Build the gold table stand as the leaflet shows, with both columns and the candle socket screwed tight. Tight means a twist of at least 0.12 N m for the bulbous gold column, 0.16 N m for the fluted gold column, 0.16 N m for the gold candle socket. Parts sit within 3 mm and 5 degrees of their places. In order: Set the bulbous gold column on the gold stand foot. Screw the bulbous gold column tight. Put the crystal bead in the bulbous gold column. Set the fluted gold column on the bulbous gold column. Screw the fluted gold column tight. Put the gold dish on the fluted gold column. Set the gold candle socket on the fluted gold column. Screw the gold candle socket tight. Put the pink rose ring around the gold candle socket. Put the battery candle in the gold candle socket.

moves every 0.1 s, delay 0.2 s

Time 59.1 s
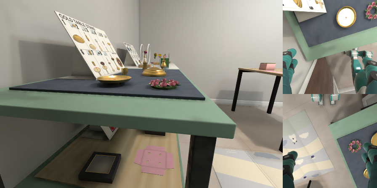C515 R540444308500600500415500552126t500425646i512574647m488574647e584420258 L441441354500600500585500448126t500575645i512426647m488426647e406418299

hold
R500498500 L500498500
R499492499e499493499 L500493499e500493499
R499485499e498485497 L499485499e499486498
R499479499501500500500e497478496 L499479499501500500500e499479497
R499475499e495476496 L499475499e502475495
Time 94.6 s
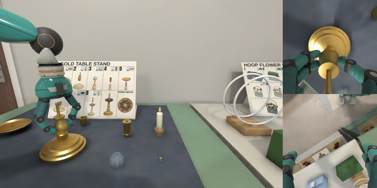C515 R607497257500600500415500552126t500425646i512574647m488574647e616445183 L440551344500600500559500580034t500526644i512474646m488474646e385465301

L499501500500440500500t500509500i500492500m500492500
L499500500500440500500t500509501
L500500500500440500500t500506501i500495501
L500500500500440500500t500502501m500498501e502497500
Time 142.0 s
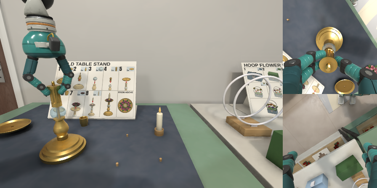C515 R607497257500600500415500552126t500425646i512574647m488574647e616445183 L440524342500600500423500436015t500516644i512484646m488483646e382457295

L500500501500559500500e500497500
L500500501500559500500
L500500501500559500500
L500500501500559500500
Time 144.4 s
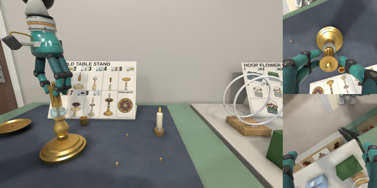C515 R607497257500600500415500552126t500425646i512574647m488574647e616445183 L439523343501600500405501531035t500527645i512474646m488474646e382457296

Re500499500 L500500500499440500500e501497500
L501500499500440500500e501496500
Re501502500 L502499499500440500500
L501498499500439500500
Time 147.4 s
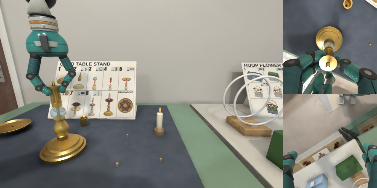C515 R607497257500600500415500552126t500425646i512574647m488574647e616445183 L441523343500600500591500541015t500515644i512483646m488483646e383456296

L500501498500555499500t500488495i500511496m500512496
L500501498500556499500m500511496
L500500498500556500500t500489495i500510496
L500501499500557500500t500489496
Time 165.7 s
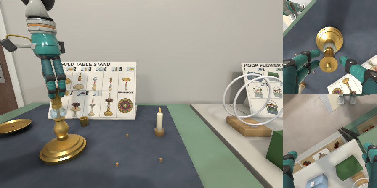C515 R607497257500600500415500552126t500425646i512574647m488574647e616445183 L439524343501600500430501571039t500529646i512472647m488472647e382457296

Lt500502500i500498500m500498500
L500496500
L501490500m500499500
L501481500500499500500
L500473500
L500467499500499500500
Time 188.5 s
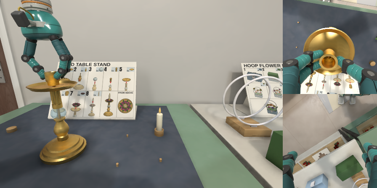C515 R607497257500600500415500552126t500425646i512574647m488574647e616445183 L439512343502600499400502503023t500520644i512479646m488479645e382454294

L501502502500558500500
L502502502500558500500
L502502501500558500500
L502502501500559500500
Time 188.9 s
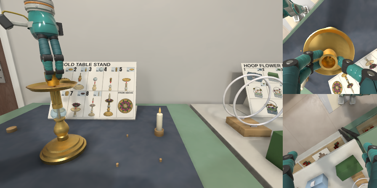C515 R607497257500600500415500552126t500425646i512574647m488574647e616445183 L440512344501600498437502578023t500520644i512479646m488479646e383455296

L502501501500559500500e502498501
L501501501500558500500
L501501501500554500500
L501500501500534500500
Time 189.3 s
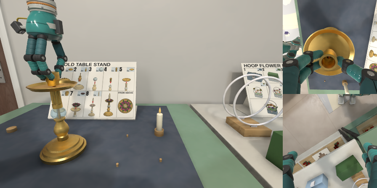C515 R607497257500600500415500552126t500425646i512574647m488574647e616445183 L440512344499600498519502598023t500520644i512479646m488479646e384456297

L501499501500513500500
hold
hold
hold
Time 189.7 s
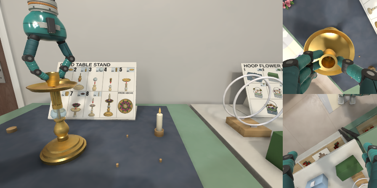C515 R607498257500600500415500552126t500425646i512574647m488574647e616445183 L440513344498600498565503576023t500520644i512479646m488479646e384456297

L500498501
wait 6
L500499500501499499500t500490497i500509497m500508498
L500501499502495498500t500501500i500501500m500501500
L499501499501474498500t500501500i500499500m500499500
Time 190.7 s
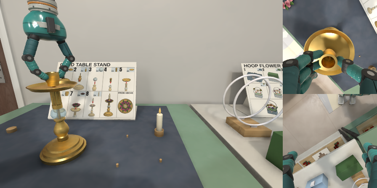C515 R607497257500600500415500552126t500425646i512574647m488574647e616445183 L440513344498600498566502575024t500520644i512479646m488479646e384456297

L499501500500453499500t500502500i500497500m500497500
L499501500500443500500t500503500i500496500m500496500
L499500500500441500500t500506500i500493500m500493500
L499500500500441500500t500507500m500495500
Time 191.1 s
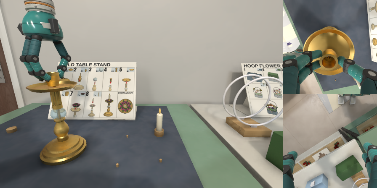C515 R607498257500600500415500552126t500425646i512574647m488574647e616445183 L440513344500600500524500597029t500523645i512476646m488476646e383455295

L499500500500441500500
L500500499499440500500
L500500499499440500500
L500500499500441500500
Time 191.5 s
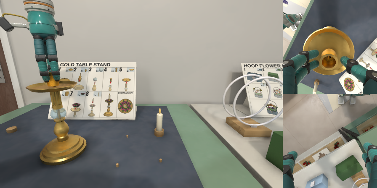C515 R607497257500600500415500552126t500425646i512574647m488574647e616445183 L440513344500600500451500587041t500530645i512471646m488471646e383455295

L500500499500441500500e500496498
L500500499500440500500
L500500500500440500500
L500500500500441500500
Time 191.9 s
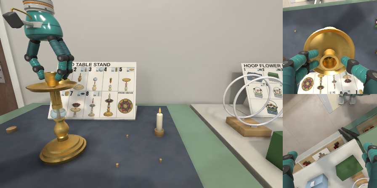C515 R607497257500600500415500552126t500425646i512574647m488574647e616445183 L440513343500600500400500506043t500530645i512470646m488471646e383455295

L500500500500441500500
L501500499500441500500
L501500499500441500500
L501500499500440500500
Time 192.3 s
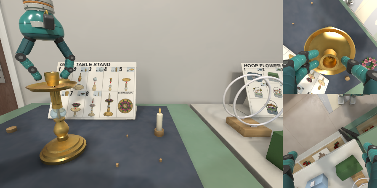C515 R607497257500600500415500552126t500425646i512574647m488574647e616445183 L440513343500600500431500427043t500530645i512470646m488471646e383454295

L501500500500441499500
L501500500500441499500
L500500500500441500500
L500500501500441500500
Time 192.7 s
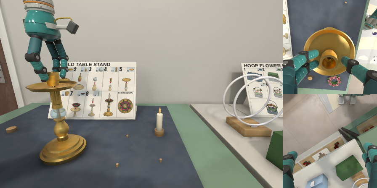C515 R607497257500600500415500552126t500425646i512574647m488574647e616445183 L440513343500600500512500401043t500530645i512470646m488471646e383455295

L500500501500440500500e501497500
L500500501500440500500e501496500
L501500501500441500500t500497500i500504500m500503500
L501501501500441500500t500490500i500511500m500510500
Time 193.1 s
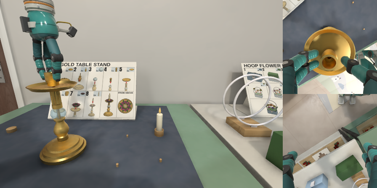C515 R607497257500600500415500552126t500425646i512574647m488574647e616445183 L440513343500600500584500446043t500530645i512470646m488471646e383454295

L500500501500445500500t500495499i500504499m500504499
L500499501500465500500t500499500i500502500m500501500
L500499500500487500500t500497500i500504500m500499500
Lt500497501i500504501m500499501
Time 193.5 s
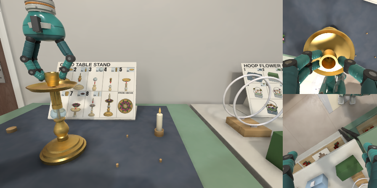C515 R607498257500600500415500552126t500425646i512574647m488574647e616445183 L440513343500600500597500524030t500524644i512477646m488476646e383454295

Li500504500
L501500500500504500500t500499500m500502500
L501501500500524500500t500494498i500506498m500506499
L501502499500546500500t500489496i500510496m500509497
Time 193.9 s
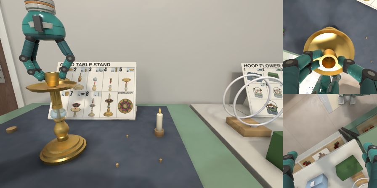C515 R607497257500600500415500552126t500425646i512574647m488574647e616445183 L440513343500600500596500528029t500523646i512478647m488475647e383454295

L500501498500557500500t500489496m500508497
L500500498500559500500t500489496i500510497m500508498
L500500499500559500500t500488495i500511496m500509497
L499500499500558500500t500486495i500513496m500511497
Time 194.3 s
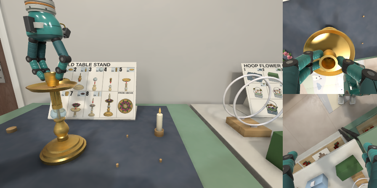C515 R607498257500600500415500552126t500425646i512574647m488574647e616445183 L441513343500600500593500463025t500521645i512479646m488478646e383455295

L499500499500559500500t500485494i500514495m500512496
L499500499500559500500t500483493i500515495m500513496e500497498
L499500500500559500500
L499500500500560500500
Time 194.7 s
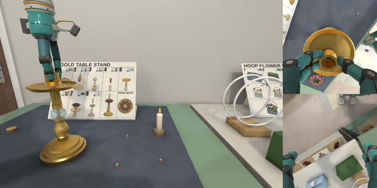C515 R607497257500600500415500552126t500425646i512574647m488574647e616445183 L440513343500600500532500405024t500520644i512480646m488478646e383455295

L498500500500559500500
L498500500500559500500
L499500501500559500500
L500500501500559500500
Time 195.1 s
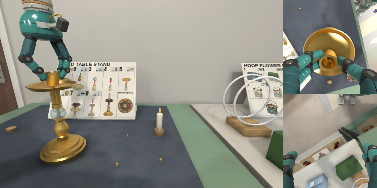C515 R607497257500600500415500552126t500425646i512574647m488574647e616445183 L440513342500600500448500415024t500520644i512480646m488478646e382454295

L500500501500558500500
L500500501500559500500
L500500501500559500500
L501500501500560500500
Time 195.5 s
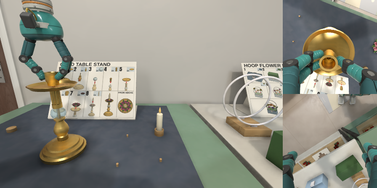C515 R607497257500600500415500552126t500425646i512574647m488574647e616445183 L439513343500600500401500485024t500520644i512480646m488478646e382455295

L501500501501559500500e501498500
L501500501501559500500e501497500
L502500501500560500500
L502500501500559500500
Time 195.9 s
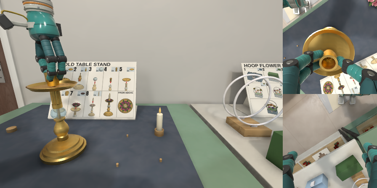C515 R607497257500600500415500552126t500425646i512574647m488574647e616445183 L439513343500600500418500558024t500520644i512480646m488478646e382455295

L502500500500558500500t500484494i500514496m500511497
L502500500500559500500
L502500500500560500500
L502501499500555500500t500488496i500511497m500509498
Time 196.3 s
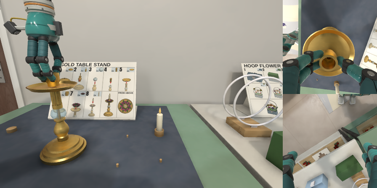C515 R607498257500600500415500552126t500425646i512574647m488574647e616445183 L440513344500600500503500600024t500520644i512480646m488478646e383455295

L501500499500534500500t500496499i500504499m500503499
L501500499500508500500t500501500i500499500m500499500
L500500499500477500500t500502500i500498500m500498500
L500501499500453500500t500503500i500497500m500497500
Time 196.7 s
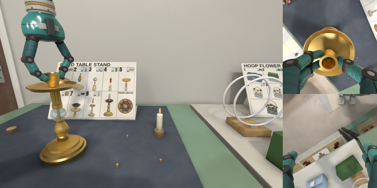C515 R607498257500600500415500552126t500425646i512574647m488574647e616445183 L440513344500600500561500579025t500521645i512479646m488478646e383456296

L499501500500441500500t500504500i500496500m500496500e500496498
L499500500500439500500t500507500i500493500m500495500
L499499500500440500500i500494500
L499500499500440500500
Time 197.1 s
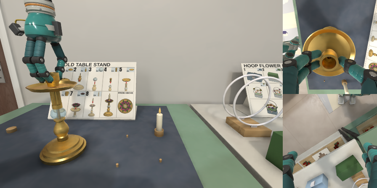C515 R607498257500600500415500552126t500425646i512574647m488574647e616445183 L440513344500600500497500600033t500525645i512475647m488474646e383455295

L499500499500440500500i500499500
L500499499500440500500t500501501m500499501
L500499499500439500500
L499500499500439500500m500499500
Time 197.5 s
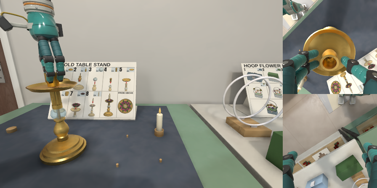C515 R607497257500600500415500552126t500425646i512574647m488574647e616445183 L440513343500600500428500570042t500530645i512470647m488471646e383455295

L499500500500440500500
L500500500500440500500
L501500500500440499500
L501500499500439499500
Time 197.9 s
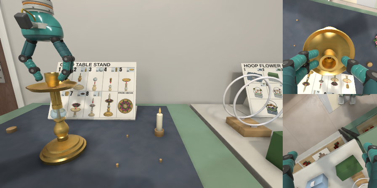C515 R607497257500600500415500552126t500425646i512574647m488574647e616445183 L440513343500600500403500477044t500531646i512470647m488470646e382455295

L501499499499439500500
L501500499499440500500e502497500
L501500500500440500500
L501499501500440500500
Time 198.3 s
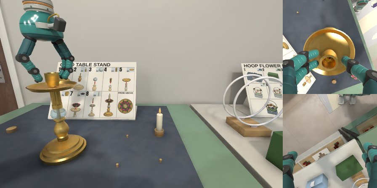C515 R607497257500600500415500552126t500425646i512574647m488574647e616445183 L440513343500600500448500415044t500531646i512470647m488470646e382455295

L500499501500439500500
L500501500500440500500
L501501500500440500500
L501500501500441500500
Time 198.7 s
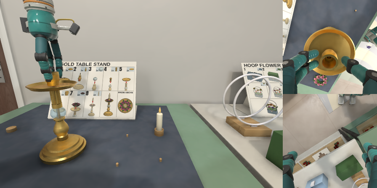C515 R607497257500600500415500552126t500425646i512574647m488574647e616445183 L440512343500600500544500410044t500531646i512470647m488470646e383454295

L501500501500440500500
L500500501500439500500t500495500i500504500m500504500
L500500500500440500500t500489500i500511500m500511500
L499500500500443500500t500494498i500505499m500504499
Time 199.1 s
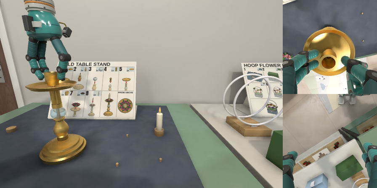C515 R607497257500600500415500552126t500425646i512574647m488574647e616445183 L441513343500600500597500477043t500531646i512470647m488470646e383454295

L499500500500464500500t500497500i500502500m500502500
L500500501500487500500t500498500i500501500m500501500
L500500500500498500500t500489497i500508498m500507498
Lt500481493i500514496m500514496
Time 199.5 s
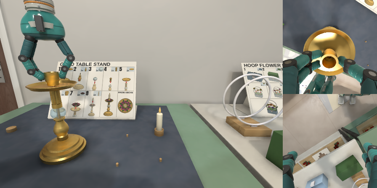C515 R607497257500600500415500552126t500425646i512574647m488574647e616445183 L440513343500600500591500541030t500524645i512477646m488476646e383454295

L500500500500504500500t500479491i500517494m500516495e501496499
L500500499500523500500t500481492i500515495m500513496
L500500499500544500500t500482493
L500500499500555500500t500483494i500514496m500512497
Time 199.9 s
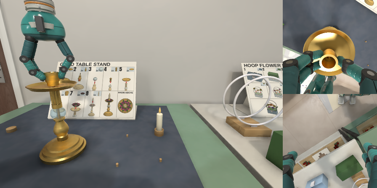C515 R607497257500600500415500552126t500425646i512574647m488574647e616445183 L440513343500600500592500539024t500520645i512479646m488479645e383454295

L499500499500556500500t500484494i500513496m500511497
L499500499500557500500
L499501499500557500500t500485494i500512496
L499501499500556500500m500510497
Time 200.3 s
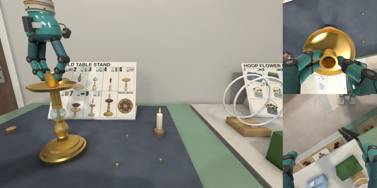C515 R607498257500600500415500552126t500425646i512574647m488574647e616445183 L440513343500600500595500468024t500520645i512479646m488479646e383454295

L499500500500556500500t500486495i500511497
L499500500500557500500
L499501500500557500500
L499501500500557500500
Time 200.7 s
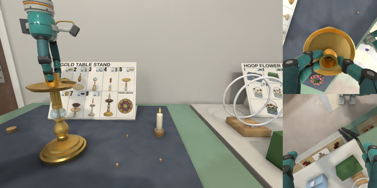C515 R607497257500600500415500552126t500425646i512574647m488574647e616445183 L440513343500600500541500409024t500520645i512479646m488479646e383455295

L499501501500556500500e500497499
L499501501500557500500
L500501501500557500500
L500501501500557500500
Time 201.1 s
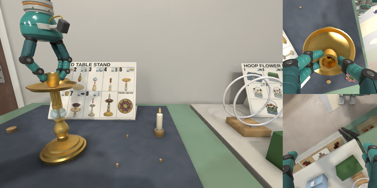C515 R607497257500600500415500552126t500425646i512574647m488574647e616445183 L440513343500600500450500413024t500520645i512479646m488479646e382454295

L500501501500556500500
L500501501500556500500
L501501501500556500500t500487496m500509498
L501501501500557500500
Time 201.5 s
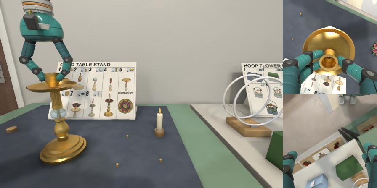C515 R607498257500600500415500552126t500425646i512574647m488574647e616445183 L439513343501600500402501479024t500520645i512479646m488479646e382455294

L501501501500556500500
L501501501500556501500i500510497
L501501501500556501500
L501501501500557500500t500488496m500508498e501498500
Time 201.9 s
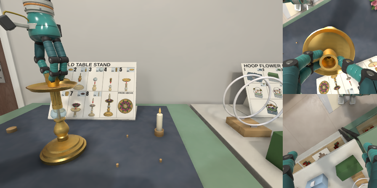C515 R607498257500600500415500552126t500425646i512574647m488574647e616445183 L440513344501600500419501558024t500521645i512479646m488479646e382455295

L501501500500557500500i500509497
L501501500500557500500t500489496
L501501500500557500500
L501501500500557500500
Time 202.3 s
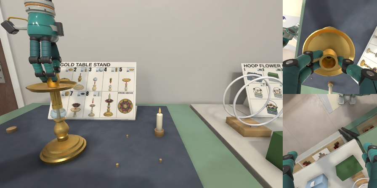C515 R607498257500600500415500552126t500425646i512574647m488574647e616445183 L440513344500600500478500598024t500521645i512479646m488479646e383455295

L501500500501552500500t500492497i500507498m500506498
L500501500500533500500t500497499i500502499m500502499
L500501500500508500500t500501500i500499500m500499500
L500501500500477500500t500502500i500498500m500498500
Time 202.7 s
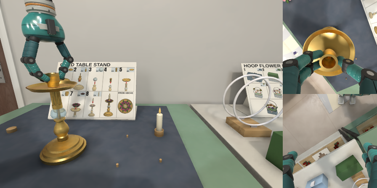C515 R607498257500600500415500552126t500425646i512574647m488574647e616445183 L440513344500600500562500579025t500521645i512479646m488479646e383456296

L499501500500453500500t500503500i500497500m500497500
L499500500500442500500t500504500i500496500m500496500
L499499499500439500500t500508500i500494500m500493500
L499499499500439500500t500506500m500495500
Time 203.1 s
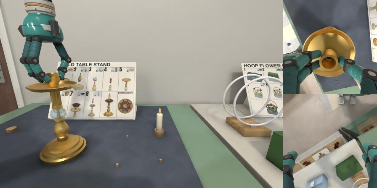C515 R607497257500600500415500552126t500425646i512574647m488574647e616445183 L440514344500600500524500597031t500524645i512476646m488476646e383456296

L499500500500440500500e500496498
L499500500500440500500
L500499500500440500500
L500500499500440500500
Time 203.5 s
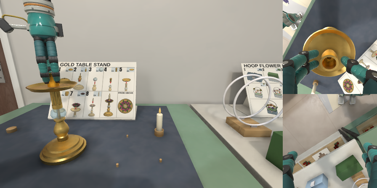C515 R607497257500600500415500552126t500425646i512574647m488574647e616445183 L440514343500600500439500580042t500530645i512471646m488471646e383455295

L500500499500440500500
L499500500500440500500
L499500500500439499500
L500500500500440499500
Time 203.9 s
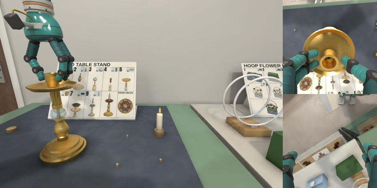C515 R607497257500600500415500552126t500425646i512574647m488574647e616445183 L440513343500600500401500514043t500531645i512470646m488471646e382455295

L501500499500440500500
L501500499499440500500
L501500499500440500500
L501500500500440500500e501497500
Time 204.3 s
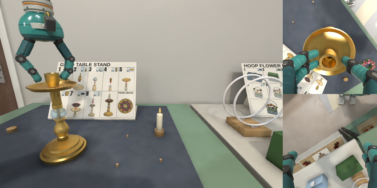C515 R607497257500600500415500552126t500425646i512574647m488574647e616445183 L440513343500600500435500424043t500531645i512470646m488471646e382455295

L501500500500440500500e501496500
L501499500500440500500
L501500500500440500500
L501500501500439500500
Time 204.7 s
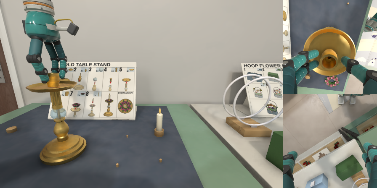C515 R607497257500600500415500552126t500425646i512574647m488574647e616445183 L440513343500600500518500402043t500531645i512470646m488471646e383454295

L500500501500439500500
L500499501500440500500
L500499501500440500500t500496500i500504500m500503500
L500500500500440500500t500492500i500507500m500507500
